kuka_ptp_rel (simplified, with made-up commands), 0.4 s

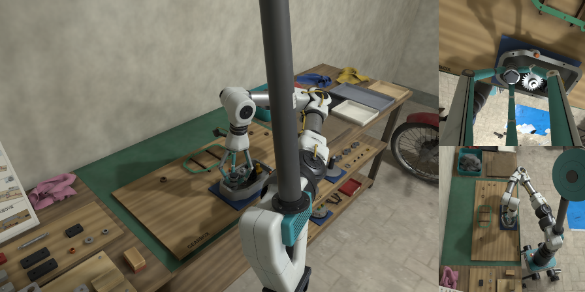R joints 125 78 -91 136 -73 99 -5, 343 -253 87, 1 2 -100, -43 -90 -2, 30, tips 0 -22 199, 18 10 199, -18 10 199. Torso joints 181. Base. Camera -107 584 872, 43 -70 -56, -84 -54 3

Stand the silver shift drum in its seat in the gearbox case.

PTP_REL {A1 -0.22, A2 -0.05, A3 -0.11, A4 0.09, A5 -0.25, A6 -0.22, A7 0.08}
GRIP(15.0)
